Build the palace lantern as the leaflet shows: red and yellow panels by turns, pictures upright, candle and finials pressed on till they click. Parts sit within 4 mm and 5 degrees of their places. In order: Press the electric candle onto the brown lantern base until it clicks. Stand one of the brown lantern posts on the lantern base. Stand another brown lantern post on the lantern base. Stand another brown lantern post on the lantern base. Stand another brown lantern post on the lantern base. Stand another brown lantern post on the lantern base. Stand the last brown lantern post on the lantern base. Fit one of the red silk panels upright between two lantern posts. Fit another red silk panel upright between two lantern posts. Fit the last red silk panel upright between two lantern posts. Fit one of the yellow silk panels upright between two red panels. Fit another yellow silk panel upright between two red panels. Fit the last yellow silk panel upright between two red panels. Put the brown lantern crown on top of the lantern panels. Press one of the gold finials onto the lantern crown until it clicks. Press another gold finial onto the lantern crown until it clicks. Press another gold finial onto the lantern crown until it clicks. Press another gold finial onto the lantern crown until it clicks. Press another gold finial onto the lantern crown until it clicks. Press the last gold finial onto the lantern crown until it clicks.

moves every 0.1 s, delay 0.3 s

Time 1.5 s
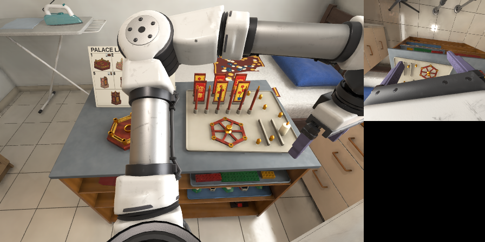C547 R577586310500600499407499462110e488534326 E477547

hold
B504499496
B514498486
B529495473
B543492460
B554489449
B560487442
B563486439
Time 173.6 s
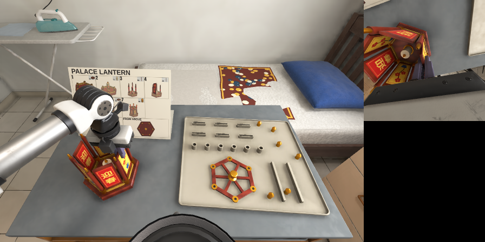C547 R453625328501600503600499492004e411565246 E500547

hold
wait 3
R500500499
hold
hold
R500502501497500500500
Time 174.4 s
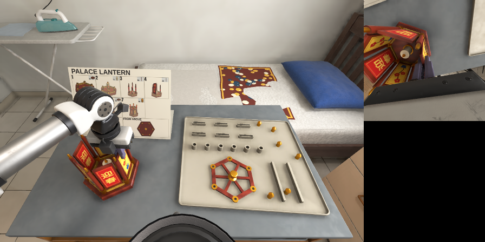C547 R453626328501600503600499492004e411565246 E500547

R500504504496500499500
R500504503496500499500
R500503501498500500518
R500501500500500500500
hold
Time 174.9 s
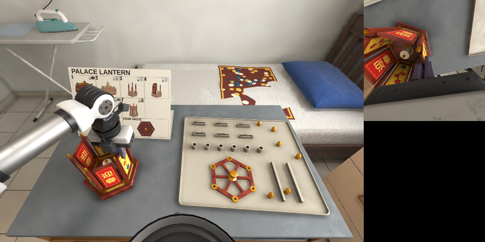C547 R453627329502600500600498492004e411565248 E500547

hold
hold
hold
R500497500
R501486500
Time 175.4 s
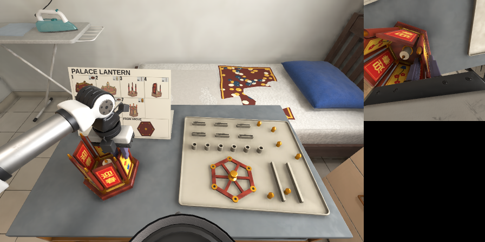C547 R453628329502600499600498492022e411565248 E500547

R502473500
R507468500
R515471499500500500526
R531483499500501500500
R546496499500502500500
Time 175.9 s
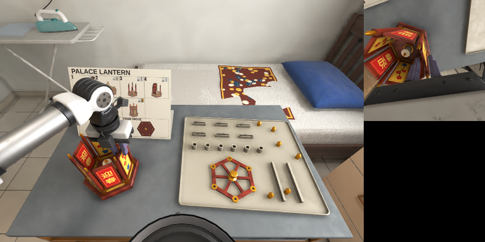C547 R453620329502600499600498492022e412563248 E500547

R556508499500503500500
R558513498500503500500e505500541
R558515498500503500500
R558515498500503500500
R558516498500504500500
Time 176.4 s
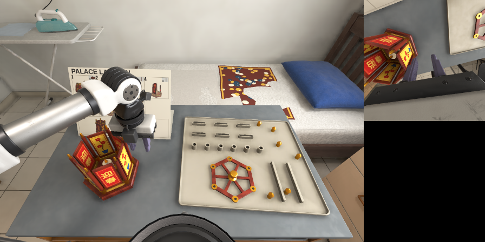C547 R473616328501600499599499489042e413557258 E500547

R558516499501504500500
R558516498501504500500
R557515499501504500500
R558514498500504500500
R558515498500504499500
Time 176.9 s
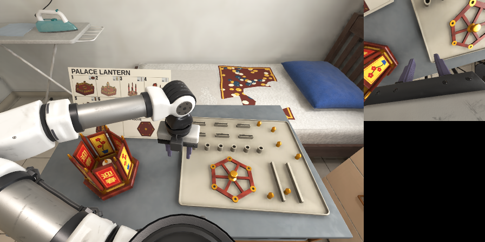C547 R502624327500600500599500483048e421556284 E500547

R558516498500503499500e545509552
R557517498501503499500e549512548
R553522498
R547528498500502500500
R532531500
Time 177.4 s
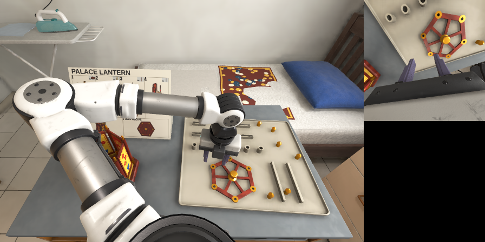C547 R531632326500600500597500477048e440557312 E500547

R516530500
R504520500
R501509500
hold
hold
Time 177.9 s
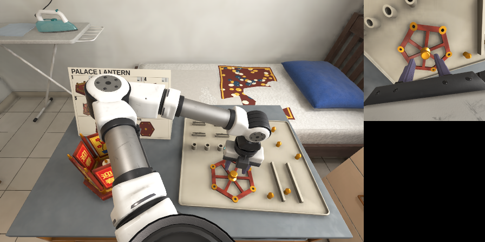C547 R548647325499600499597500475048e460564328 E500547

hold
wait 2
R500512499
R500523498
R500526498
R500520499
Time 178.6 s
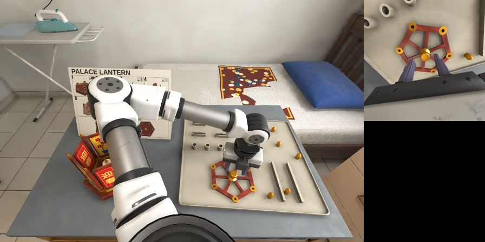C547 R548648325500600500597500475048e461566329 E500547

R500511499
R500504500
hold
R500500500500500500460
R500500500500500500460
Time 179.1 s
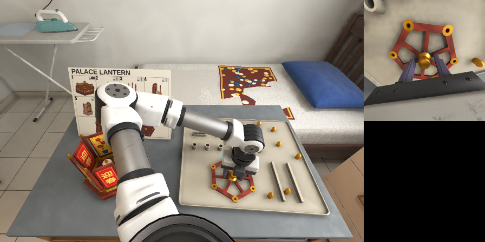C547 R548657324500600500597500475048e462571330 E500547

R500500500500500500460
R500500500500500500460
R500500500500500500470
hold
R500498500
R500487500
